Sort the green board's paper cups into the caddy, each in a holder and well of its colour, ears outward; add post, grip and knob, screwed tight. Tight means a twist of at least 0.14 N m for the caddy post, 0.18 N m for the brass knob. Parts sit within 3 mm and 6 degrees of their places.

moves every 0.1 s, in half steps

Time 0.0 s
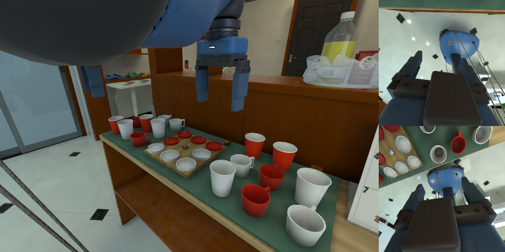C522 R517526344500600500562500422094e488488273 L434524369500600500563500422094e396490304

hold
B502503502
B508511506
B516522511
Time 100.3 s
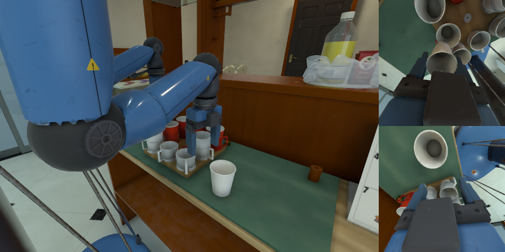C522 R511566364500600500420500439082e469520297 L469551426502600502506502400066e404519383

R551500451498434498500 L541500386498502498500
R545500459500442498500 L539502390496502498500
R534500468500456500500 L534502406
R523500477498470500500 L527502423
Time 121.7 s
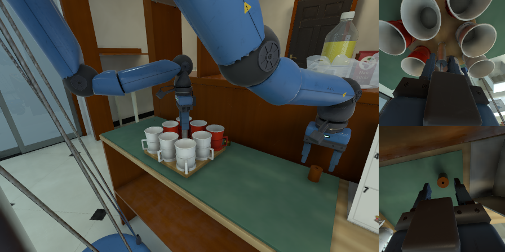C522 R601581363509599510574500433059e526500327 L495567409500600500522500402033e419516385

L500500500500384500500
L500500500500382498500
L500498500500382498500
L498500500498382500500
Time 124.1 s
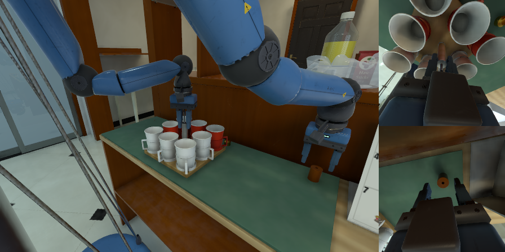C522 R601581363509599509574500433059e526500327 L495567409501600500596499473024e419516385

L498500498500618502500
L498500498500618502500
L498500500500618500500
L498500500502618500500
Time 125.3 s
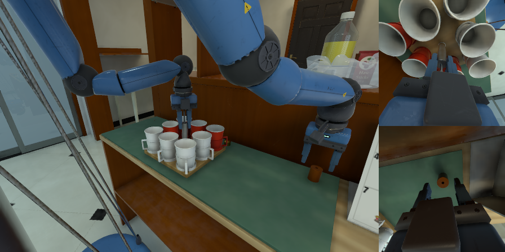C522 R601581363509599510574500433059e526500327 L495567409500600500400500492024e419516385

L498500502502618500500
L498500502502618500500
L498500500502618500500
L500500500502610500515
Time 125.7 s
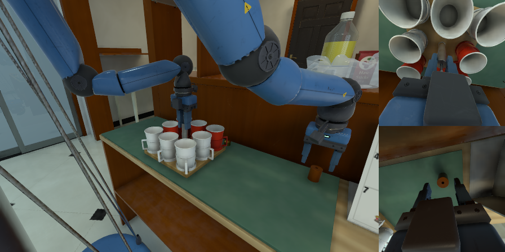C522 R601581363509599510574500433059e526500327 L495567409500600500424500565024e419516385

L500500500500570500509
L500500500500530500500
hold
hold
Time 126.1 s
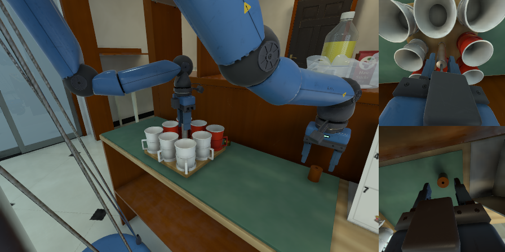C522 R601581363509599510575500433059e526500327 L495567409500600500449500586033e419516385

hold
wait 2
L500498500500450500500
L498498500500400500500
L498500502500384500500
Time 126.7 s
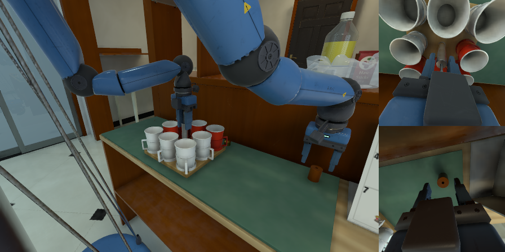C522 R601581363509599510574500433059e526500327 L495567409500600500429500570033e419516385

L500500502498384500500
L500498500498384500500
L500498500500382500500
L500500500500382500500
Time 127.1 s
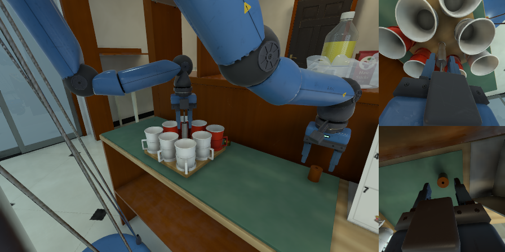C522 R601581363509599510574500433059e526500327 L495567409500600499401500489033e419516385

L500500498500382500500
L498500498500382500500
L498500500500384500500
L500500500498384500500
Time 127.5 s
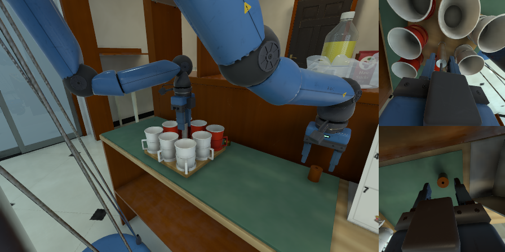C522 R601581363509599510574500433059e526500327 L495567409500600500447500415033e419516385

L500500500498382500500
L500500500500382500500
L500500500500382500500
L500498500498384500500
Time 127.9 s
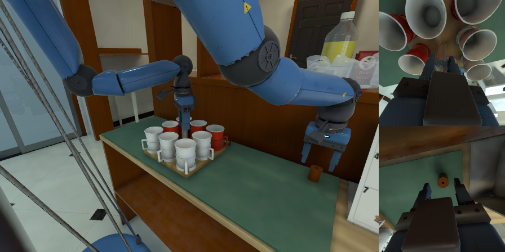C522 R601581363509599510575500433059e526500327 L495567409500600500532500405033e419516385

L500498500498384500500
L500500500500382500500
L498500500500382500500
L498500500498382500500
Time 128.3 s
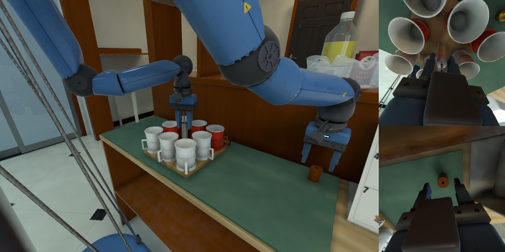C522 R601581363509599510574500433059e526500327 L495567409500600500594500466033e419516385

L500498500498384500500
L500498500500384500500
L500500500500382500500
L500500500500382500500
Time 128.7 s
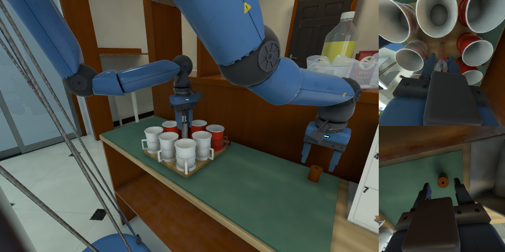C522 R601581363509599510575500433059e526500327 L495567409500600500579500561033e419516385

L500500500500382500500
L500500498500384500500
L500500498500392500488
L500498500500428500500
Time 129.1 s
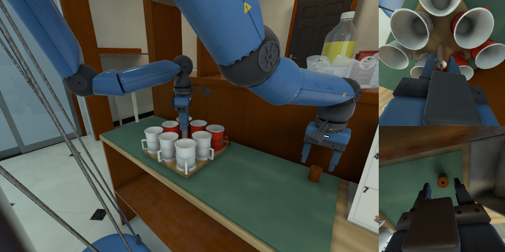C522 R601581363509599510574500433059e526500327 L495567409500600500515500599033e419516385

L500498500500478500500
L500500500500542500500
L500500500500592500500
L500500500500614500500
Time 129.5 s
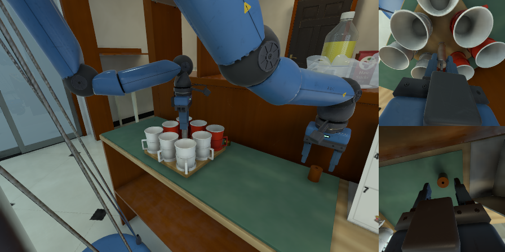C522 R601581363509599510575500433059e526500327 L495567409500600500527500596024e419516385

L500500500500618500496
L498500500500618500500
L498500500500616500500
L498500500500616500500
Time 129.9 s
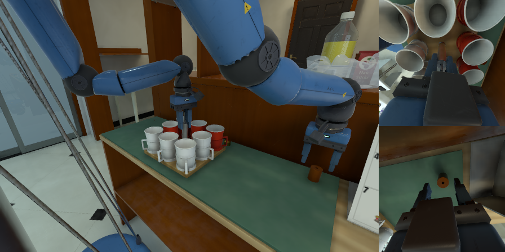C522 R601581363509599510574500433059e526500327 L495567409500600500587500549024e419516385

L498500500500618500500
L498500500500618500500
L498500500500618500500
L498500500500618500500
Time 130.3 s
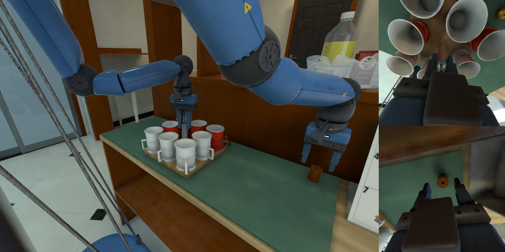C522 R601581363509599510574500433059e526500327 L495567409500600500588500452024e419516385

L498500500500616500500
L498500500500616498500
L498500500500618498500
L496500500502618500500
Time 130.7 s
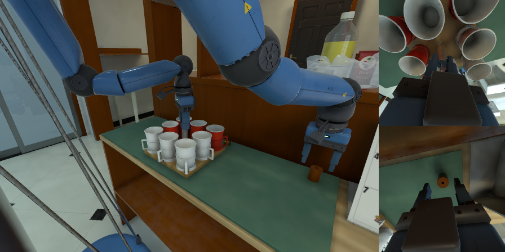C522 R601581363509599510574500433059e526500327 L495567409501600500518499402024e419516385

L496500500502618500500
L496500500502618500500
L496500500502616500500
L498500502502616500500
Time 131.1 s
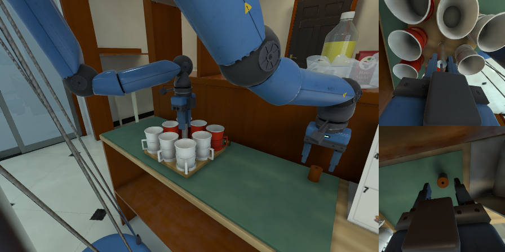C522 R601581363509599510574500433059e526500327 L495567409501600500435500424024e419516385

L498500502502618500500
L498500502502618500500
L498500502502618500500
L498500502502616500500
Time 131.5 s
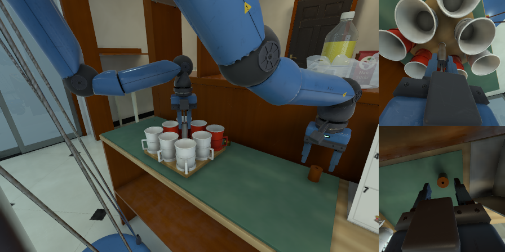C522 R601581363509599510574500433059e526500327 L495567409500600499400500503024e419516385

L498500502502616500500
L498500502502618500500
L498500502502610500514
L498500502500572500509
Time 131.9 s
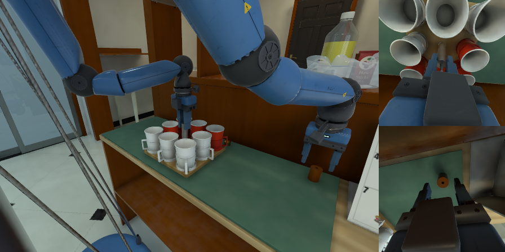C522 R601581363509599510574500433059e526500327 L495567409500600500438500578024e419516385

L498500502500530500500
hold
hold
L500500500
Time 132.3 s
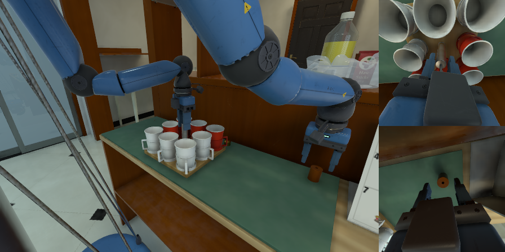C522 R601581363509599510575500433059e526500327 L495567409500600500449500586033e419516385

hold
hold
hold
L500498500500450500500
L500498500500402500500
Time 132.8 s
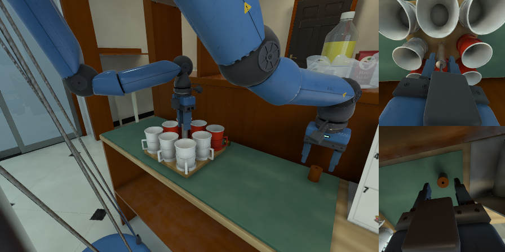C522 R601581363509599510574500433059e526500327 L495567409500600500436500577033e419516385

L500498500500384498500
L500498498500384500500
L500500498500384500500
L500500500500382500500
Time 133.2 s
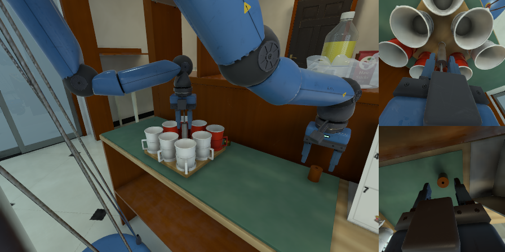C522 R601581363509599510574500433059e526500327 L495567409500600500401500511033e419516385

L500500500500382500500
L500500500498382500500
L500500500498382500500
L500498500500384500500
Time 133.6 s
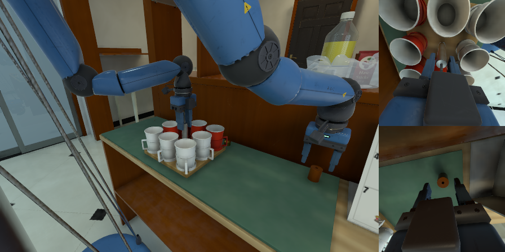C522 R601581363509599510574500433059e526500327 L495567409500600500438500422033e419516385

L500498500500384500500
L500500500500382500500
L498500500498382500500
L500500500498384498500
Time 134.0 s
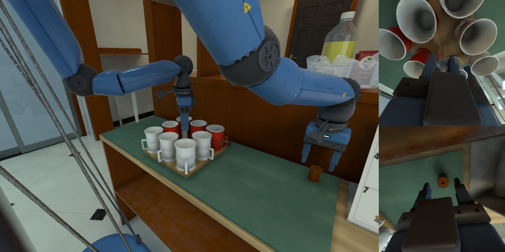C522 R601581363509599510574500433059e526500327 L495567409500600500511500401033e419516385

L500500500500384500500
L500500498500382500500
L500498498500382500500
L498498500498384500500
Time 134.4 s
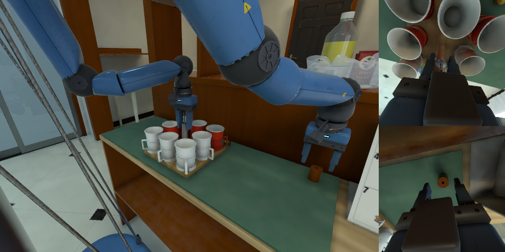C522 R601581363509599510575500433059e526500327 L495567409500600500590500456033e419516385

L500500500498384500500
L500500500500382500500
L500498500500382498500
L500498500500382498500
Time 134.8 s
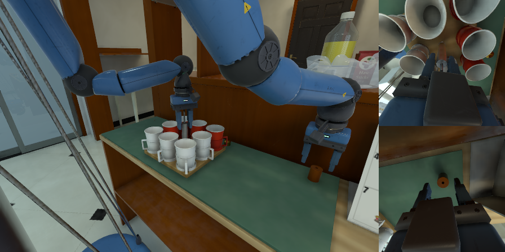C522 R601581363509599510574500433059e526500327 L495567409500600500591500542033e419516385

L498500500500384500500
L498500500498384500500
L500500500498382500500
L500500500500390500488
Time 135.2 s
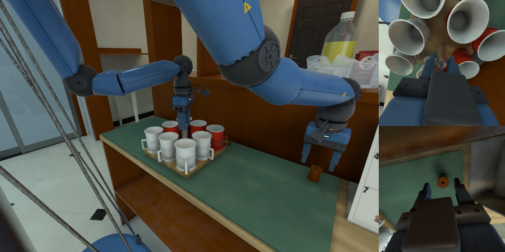C522 R601581363509599510574500433059e526500327 L495567409500600500525500597033e419516385

L500500500500430500500
L500500500500478500500
L500500500500542500500
L500500500500592500500
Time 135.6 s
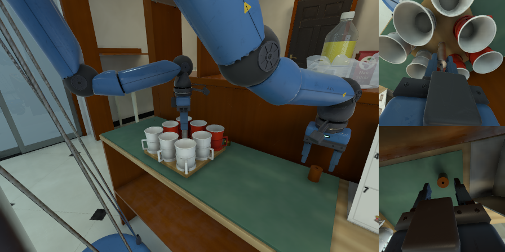C522 R601581363509599510574500433059e526500327 L495567409500600500499500600024e419516385

L500500500502614500496
L500500500502618500500
L500500500500618500500
L500500500500616500500
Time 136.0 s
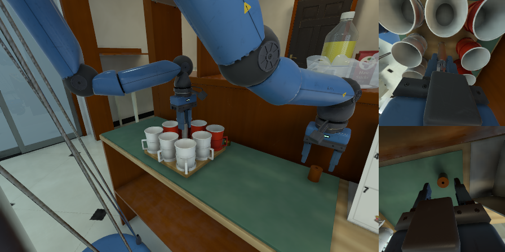C522 R601581363509599510575500433059e526500327 L495567409500600500582500558024e419516385

L500500498502616500500
L500500498502618500500
L500500498500618500500
L498500500500618500500
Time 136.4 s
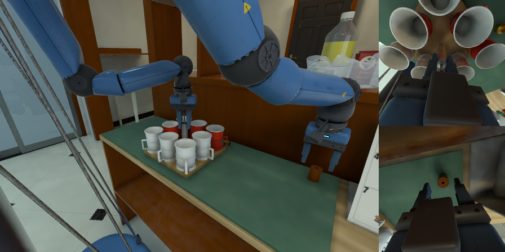C522 R601581363509599509575500433059e526500327 L495567409500600500596500473024e419516385

L498500500500618500500
L498500500500616500500
L498500498502616500500
L498500498502618500500
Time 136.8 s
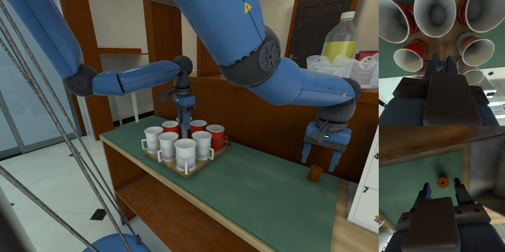C522 R601581363509599510574500433059e526500327 L495567409501600500540500408024e419516385

L498500500502618500500
L498500500502618502500
L498500500502618502500
L498500500502616500500
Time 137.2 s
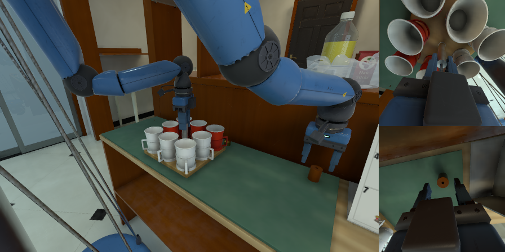C522 R601581363509599510574500433059e526500327 L495567409500600500453500412024e419516385

L498500500500616500500
L500500500502618500500
L500500500502618500500
L500500500502618500500
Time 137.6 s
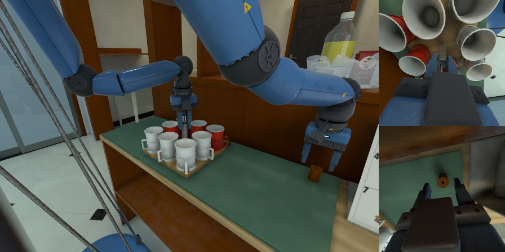C522 R601581363509599510574500433059e526500327 L495567409500600500405500470024e419516385

L500500500500618500500
L500500500500618500500
L500500500502616500500
L500500500502610500514
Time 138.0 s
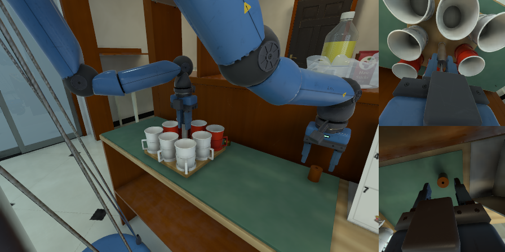C522 R601581363509599510575500433059e526500327 L495568409500600500423500564024e419516385

L500500500500572500509
L500500500500530500500
hold
hold
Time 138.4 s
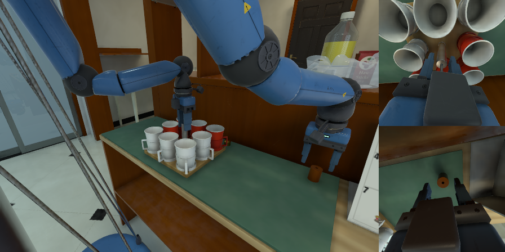C522 R601581363509599510574500433059e526500327 L495568409500600500449500586038e419516385

hold
hold
hold
hold
hold
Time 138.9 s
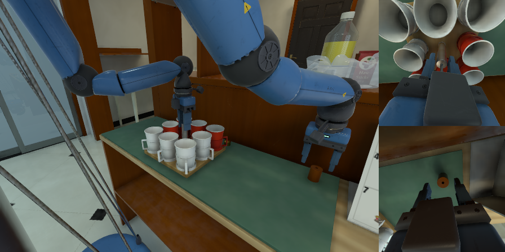C522 R601581363509599510574500433059e526500327 L495568409500600500449500586033e419516385

L498498500500454500500
L498498500500408500500
L498500500498392500500
L498500500498392500500
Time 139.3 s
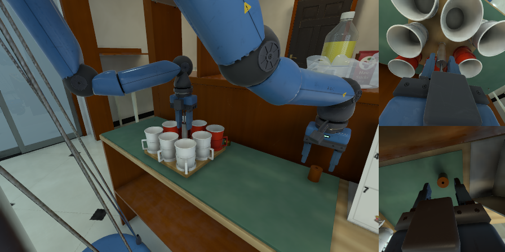C522 R601581363509599510574500433059e526500327 L495568409500600500407500537033e419516385

L500500500500390500500
L500500500500390500500
L500500500500392500500
L500498500500392500500
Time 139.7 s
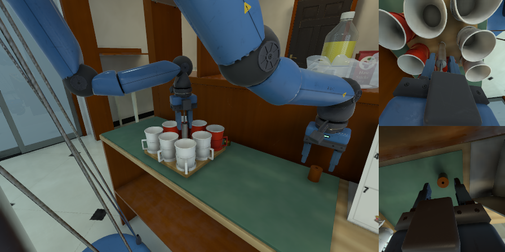C522 R601581363509599510574500433059e526500327 L495568409500600500410500457033e419516385

L500498500500390500500
L500500500498390500500
L500500500498390500500
L500500500500392500500
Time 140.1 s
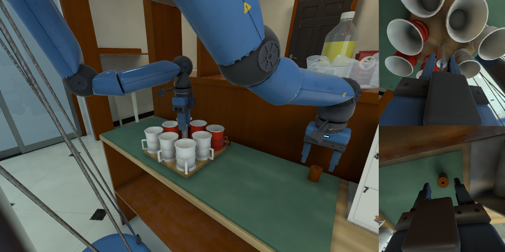C522 R601581363509599510574500433059e526500327 L495568409500600500472500404033e419516385

L498500500500392500500
L498500500500392500500
L500498500498390500500
L500498498498390500500
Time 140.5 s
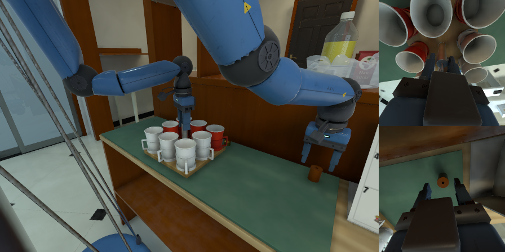C522 R601581363509599510574500433059e526500327 L495567409500600500552500414033e419516385

L500500500500390500500
L500500500500392500500
L500500500500392500500
L500498500498390500500
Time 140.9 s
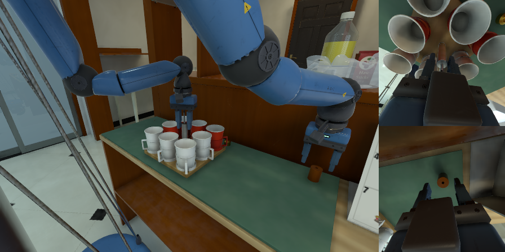C522 R601581363509599510574500433059e526500327 L495568409500600500598500480033e419516385

L500498500498390500500
L500500500500398500479
L498500500500434500500
L498500498500480500500
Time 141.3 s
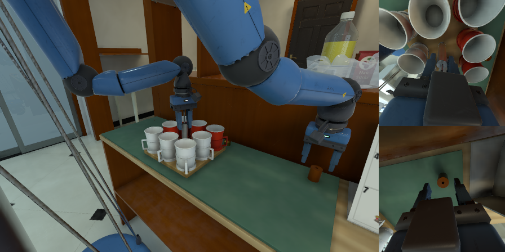C522 R601581363509599510574500433059e526500327 L495567409500600500592500539025e419516385

L500500500500540500500
L498500498500588500500
L498500498500608500500
L498500498500610500500
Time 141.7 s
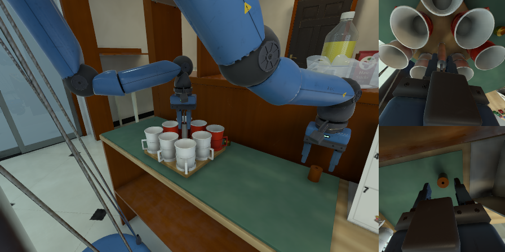C522 R601581363509599509574500433059e526500327 L495567409500600500599500487024e419516385

L498500498502610500500
L498500498502612500500
L498500500500612500500
L496500500500612500500
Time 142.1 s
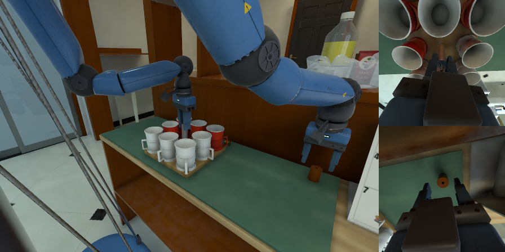C522 R601581363509599510574500433059e526500327 L495568409500600500548500412024e419516385

L496500500502610500500
L496500500502608500500
L496500500500600500500
L496500500500590500500
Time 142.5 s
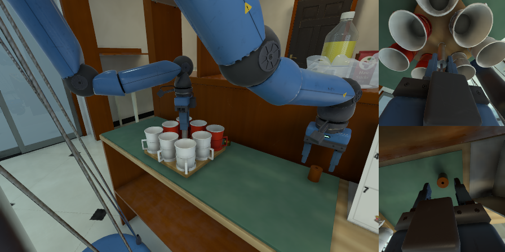C522 R601581363509599510574500433059e526500327 L495568409500600500480500402024e419516385

L496500500502584500500
L496500500502582500500
L496500502500584500500
L498500500500584500500
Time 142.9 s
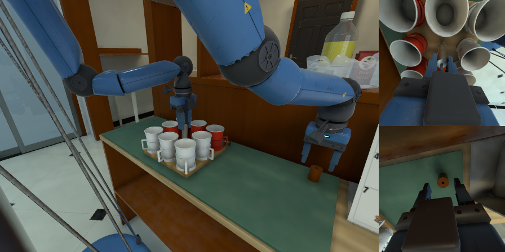C522 R601581363509599510575500433059e526500327 L495568409500600499422500438024e419516385

L498500500502584500500
L500500498502586500500
L498500498500586500500
L498500498500586500500
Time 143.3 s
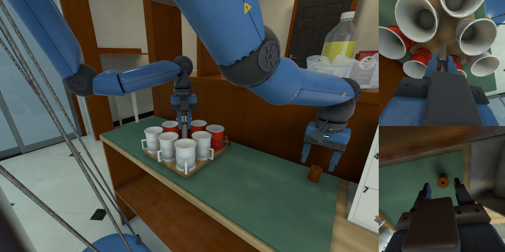C522 R601581363509599510575500433059e526500327 L495568409500600500400500496024e419516385

L498500498500584500500
L498500498500584500500
L498500500500586500500
L498500500500580498500
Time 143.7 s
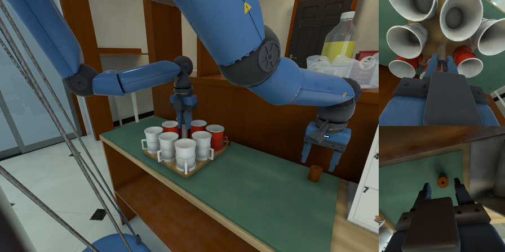C522 R601581363509599510574500433059e526500327 L495568409500600500417500555025e419516385

L498500500500550500500
hold
L500500500500504498500
hold
hold
